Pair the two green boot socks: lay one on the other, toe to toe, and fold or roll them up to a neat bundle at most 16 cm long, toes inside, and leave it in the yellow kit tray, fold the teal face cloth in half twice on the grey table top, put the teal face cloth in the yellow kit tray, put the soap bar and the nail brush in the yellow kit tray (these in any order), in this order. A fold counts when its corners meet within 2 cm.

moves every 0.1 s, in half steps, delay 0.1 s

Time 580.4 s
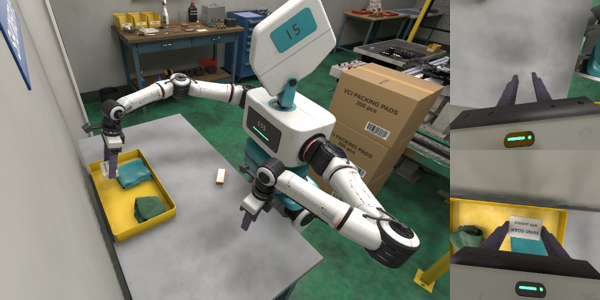C538 R392679430479596484447502585084e458614495 L527679372492599509564498577037e596619323

R517538446500496500500
R507562476
R500576497
R499576501
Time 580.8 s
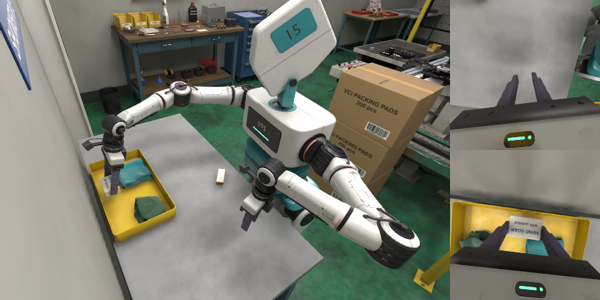C538 R396687417479596484444502583084e459619485 L527679372492599509564498577037e596619323

R500556500
R500534500500500500517
R500514500
hold
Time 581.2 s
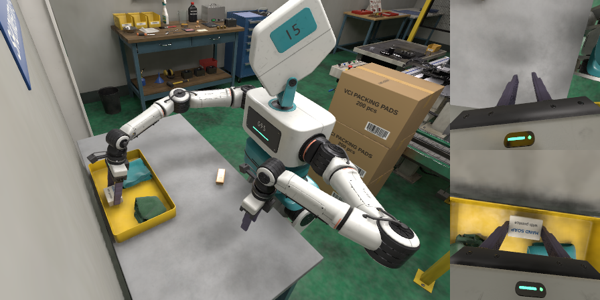C538 R396700417479596483444502583084e459625484 L527679372492599509564498577037e596619323

hold
hold
hold
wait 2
R500456500
